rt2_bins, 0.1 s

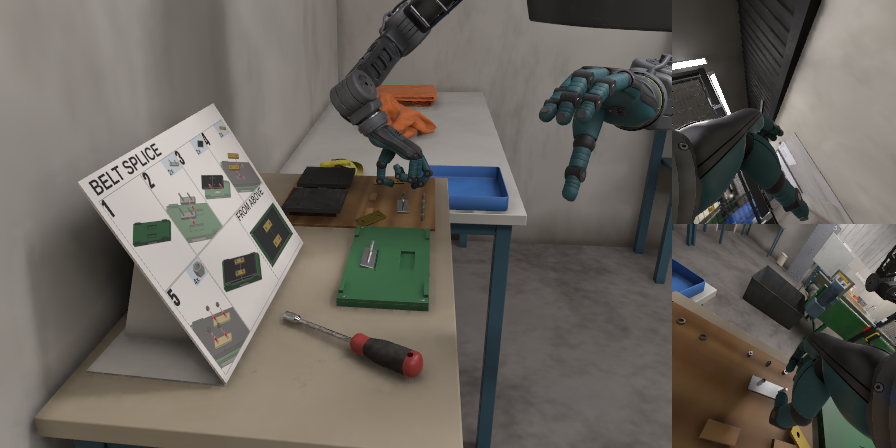R 289 -239 42, 6 5 -100, -63 77 0, 21, tips 17 22 106, 17 72 108, 7 43 74, -10 40 66. L 539 324 299, 79 22 -57, -55 -15 -82, 96, tips 15 12 123, 21 -106 124, 4 -106 125, -13 -107 122. Base. Camera 1045 698 479, -49 -78 -39, -84 54 -2

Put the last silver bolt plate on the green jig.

0 130 130 129 131 127 128 199 128 128 128 128 128 128 128 128 128 128 128 128 128 128 128 128 128 128 0 128 128 128 128 128 128 128 128 128 128 128 128 128 128 128
